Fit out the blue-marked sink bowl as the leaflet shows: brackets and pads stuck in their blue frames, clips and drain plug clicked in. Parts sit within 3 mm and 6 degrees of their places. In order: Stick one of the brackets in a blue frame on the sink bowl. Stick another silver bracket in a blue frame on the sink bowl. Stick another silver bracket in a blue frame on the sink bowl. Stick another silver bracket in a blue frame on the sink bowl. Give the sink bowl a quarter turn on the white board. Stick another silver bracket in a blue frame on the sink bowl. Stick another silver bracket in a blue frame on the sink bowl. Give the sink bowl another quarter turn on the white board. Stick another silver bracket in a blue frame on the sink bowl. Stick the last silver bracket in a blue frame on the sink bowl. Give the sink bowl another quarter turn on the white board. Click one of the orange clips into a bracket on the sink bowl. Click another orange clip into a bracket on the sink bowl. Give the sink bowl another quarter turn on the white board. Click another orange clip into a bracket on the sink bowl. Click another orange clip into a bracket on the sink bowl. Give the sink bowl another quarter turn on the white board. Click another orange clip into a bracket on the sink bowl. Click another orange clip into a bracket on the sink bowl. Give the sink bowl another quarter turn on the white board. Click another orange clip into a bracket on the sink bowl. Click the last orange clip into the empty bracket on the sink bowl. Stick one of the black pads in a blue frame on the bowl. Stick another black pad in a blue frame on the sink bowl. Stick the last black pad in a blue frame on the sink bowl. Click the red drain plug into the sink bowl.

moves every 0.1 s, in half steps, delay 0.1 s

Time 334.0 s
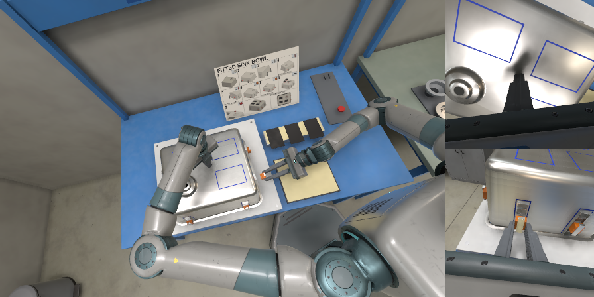C566 R514738314419555480476500597023e640709372 L456711322500600500572500569000e436646240

R484516496
R490506498
R492502499
R490500498
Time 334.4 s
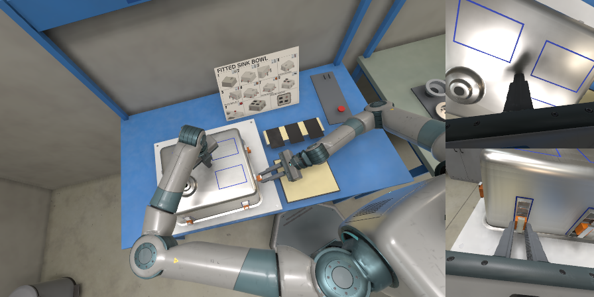C566 R511741313419555480476500597023e638710371 L456711322500600500572500569000e436646240

R487500500
R485502499
hold
R490502498
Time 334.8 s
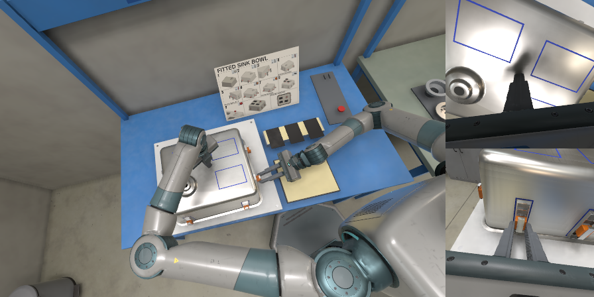C566 R510741313419555480476500597023e636710371 L456711322499600500572500569000e436646240

hold
R494502500500500500500
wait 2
R492502499
R490504498499500502500
R486504497
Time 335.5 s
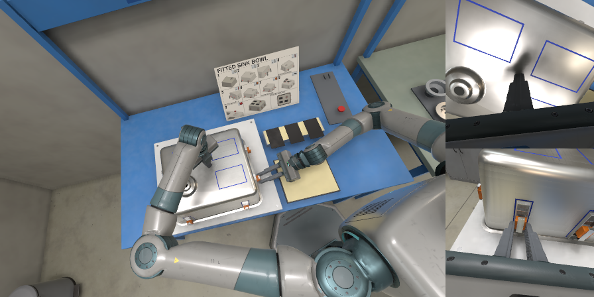C566 R510741313419555480476500597023e636711370 L456711322499600500572501569000e436646240

R482506498
R480506497
R478508496
hold
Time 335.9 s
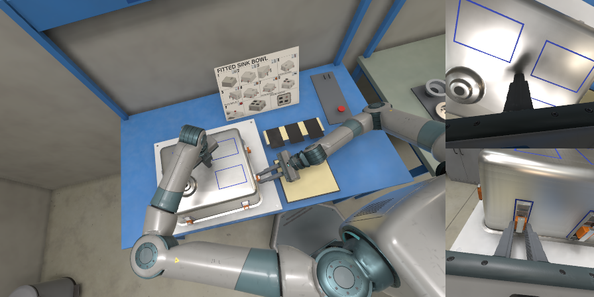C566 R509741313418554480476500597023e636711370 L456711322499600500572501569000e436646240

R480506497
R484506498
R488504498
R492502499
R496502501
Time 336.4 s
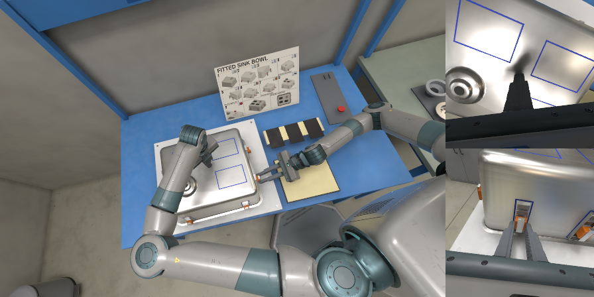C566 R509741313418554480476500597023e636711370 L456711322499600500572501569000e436646240

hold
hold
hold
R496502501500500500521
hold
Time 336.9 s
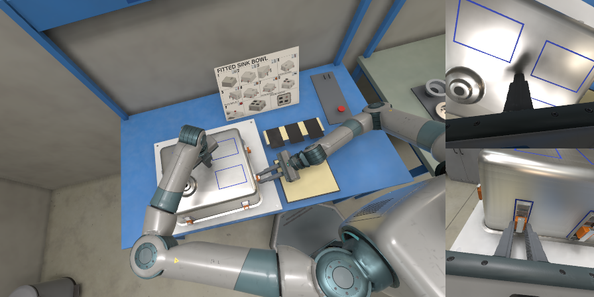C566 R509741313419554480476500597023e636711370 L456711322499600500572500569000e436646240

hold
hold
hold
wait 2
R512494507 L505504491
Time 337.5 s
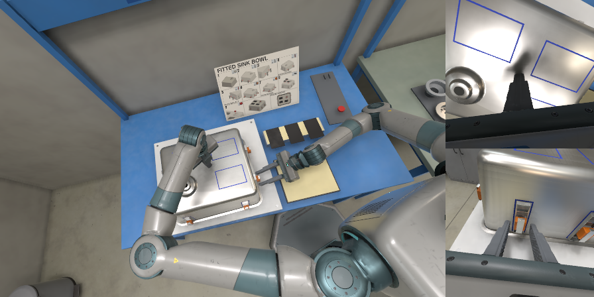C566 R509742313418554480476500597044e636711370 L456711322500600500572500569000e436646240

R529488513503498499500 L505472481500500500500
R552478527508492496500e536454543 L511448459
R572470537515486493540e541422564 L517424436501500503500
R595468554524478485540e547380587 L528414410
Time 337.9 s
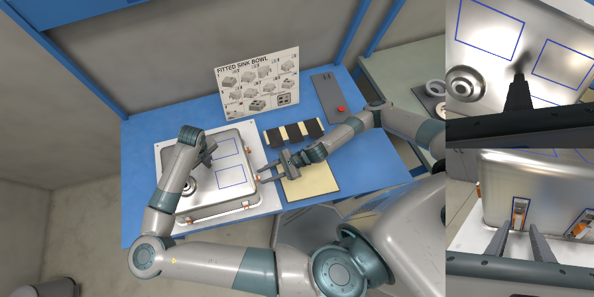C566 R515739317420556479473497596061e641706375 L457705317500600500572500569000e436643235

R609472569532470482525e550346597 L533412391501500503500
R618476585539462476500e554320598 L538412378
R623478594541456475500e554304586 L538412373
R626480597544452473500 L536420383499500497500
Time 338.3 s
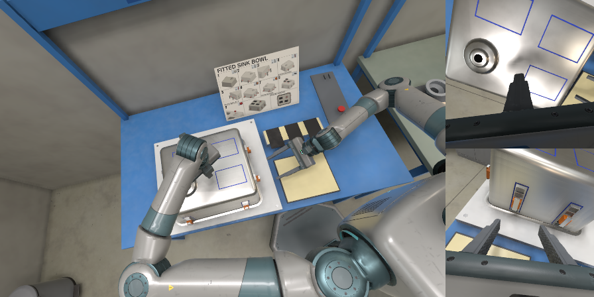C566 R530735327429567478457484589086e650680390 L461693301498600501572500569000e437638218

R629478596543450471500 L533430397497500497500
R629480596543450471500 L527448420
R630478594541450470500 L521462442497500497500
R630478594539450469500 L512478466
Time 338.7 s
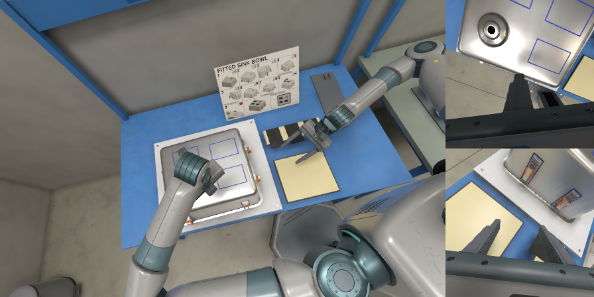C566 R551732343446582479432473568086e660651397 L466682285499600501572500569000e439635207

R630476592539448469500
R631476590537448469500 L505496493
R633476591533448467500e546398485
R631474590532450465500e549410484
